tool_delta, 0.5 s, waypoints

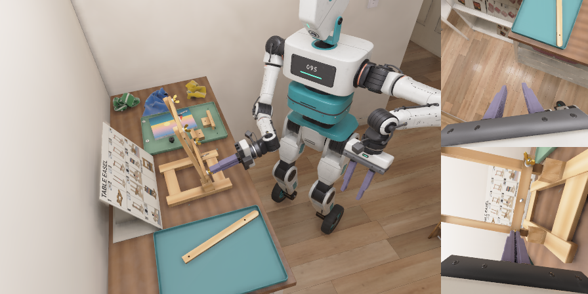R -108 918 835, -93 22 -30, 20 97 10, 3. L 359 834 629, -18 97 -18, -70 0 72, 42. Base. Camera 1042, -6 69 72, 100 9 0

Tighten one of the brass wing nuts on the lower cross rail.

R500500499500500500540 L500500501 B500500500
